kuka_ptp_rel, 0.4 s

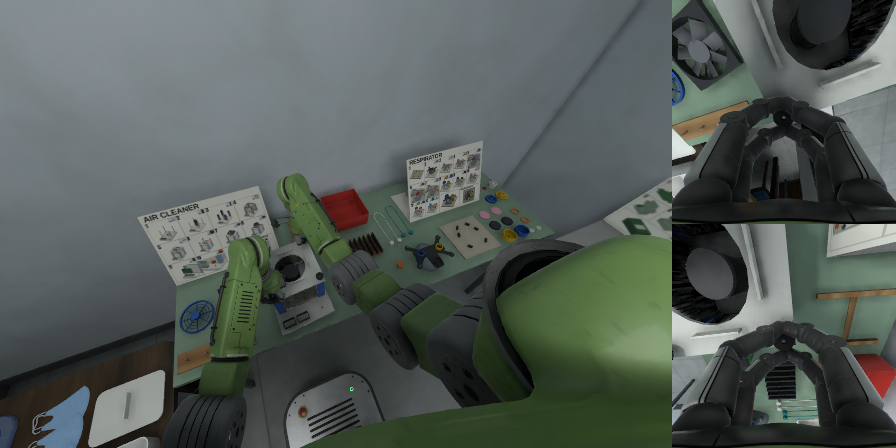R joints -12 29 18 55 134 128 148, 606 -84 174, 0 0 -100, 100 -3 0, 0, tips 19 -5 146, 18 4 146, -18 7 147, -18 -2 144. L joints -21 -28 74 56 134 128 -134, 433 63 174, 0 0 -100, -33 -94 0, 0, tips 19 3 146, 18 -7 147, -18 -4 145, -18 6 146. Torso joints 848. Base. Head -21 52. Camera 105 -25 888, 58 -22 -79, -35 -94 0

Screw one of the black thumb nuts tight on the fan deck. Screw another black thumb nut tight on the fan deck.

R: PTP_REL {A1 -0.07, A2 -2.05, A3 5.46, A4 -3.59, A5 0.10, A6 -0.29, A7 -46.46}
R: GRIP(19.9)
R: SET_thumb({thumb_x 0.7, thumb_y -31.9, thumb_z 13.1})
R: SET_index({index_x 0.0, index_y 41.9, index_z 19.9})
R: SET_middle({middle_x 0.0, middle_y 42.9, middle_z 21.0})
R: SET_ring({ring_x 0.0, ring_y -40.8, ring_z 19.8})
L: PTP_REL {A1 0.02, A2 1.91, A3 -4.31, A4 4.81, A5 -2.58, A6 3.92, A7 44.37}
L: GRIP(20.1)
L: SET_thumb({thumb_x 0.3, thumb_y 28.3, thumb_z 9.2})
L: SET_index({index_x 0.0, index_y -34.4, index_z 14.2})
L: SET_middle({middle_x 0.0, middle_y -32.1, middle_z 12.8})
L: SET_ring({ring_x 0.0, ring_y 31.6, ring_z 13.3})
